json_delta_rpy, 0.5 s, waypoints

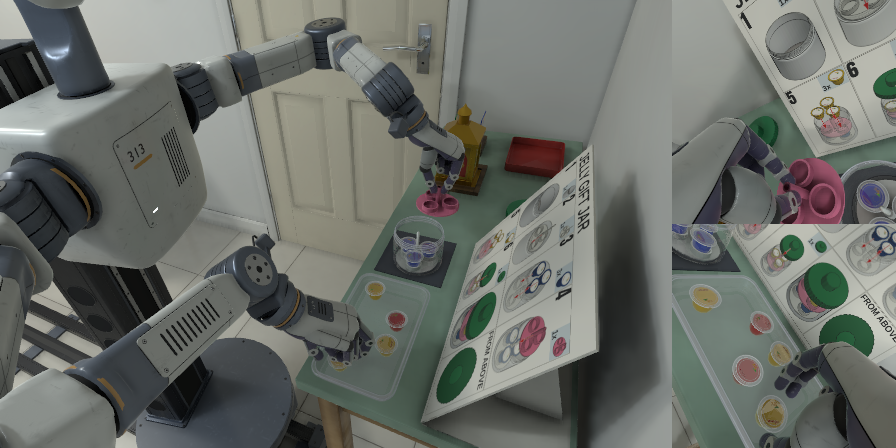R 444 -145 48, 2 1 -100, 95 30 2, 43, tips 15 18 124, 23 76 125, 6 76 125, -10 40 66, -22 39 59. L 588 194 145, 0 0 -100, -99 -10 0, 0, tips 15 -36 124, 16 -54 125, 7 -45 63, -10 -42 56, -22 -42 51. Base. Camera 567 -510 602, -22 76 -61, 97 22 -8

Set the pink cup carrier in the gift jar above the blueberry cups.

{"right": {"position": {"x": 0.1, "y": -0.1, "z": -0.2}, "thumb": {"thumb_x": 0.1, "thumb_y": -0.1, "thumb_z": 0.0}, "index": {"index_x": -0.2, "index_y": -0.7, "index_z": 0.0}, "middle": {"middle_x": 0.0, "middle_y": -0.2, "middle_z": 0.0}, "ring": {"ring_x": -0.1, "ring_y": 0.8, "ring_z": -0.6}, "little": {"little_x": 0.1, "little_y": 0.0, "little_z": -0.1}}, "left": {"position": {"x": -22.8, "y": -40.1, "z": -1.2}, "rotation": {"roll": 0.2, "pitch": 0.1, "yaw": 17.9}, "thumb": {"thumb_x": 2.4, "thumb_y": -13.8, "thumb_z": -4.8}, "index": {"index_x": 2.3, "index_y": 12.5, "index_z": -4.6}, "middle": {"middle_x": 0.0, "middle_y": 0.0, "middle_z": -0.1}, "ring": {"ring_x": -0.1, "ring_y": -0.2, "ring_z": -0.1}, "little": {"little_x": 0.4, "little_y": 0.0, "little_z": -0.1}}}
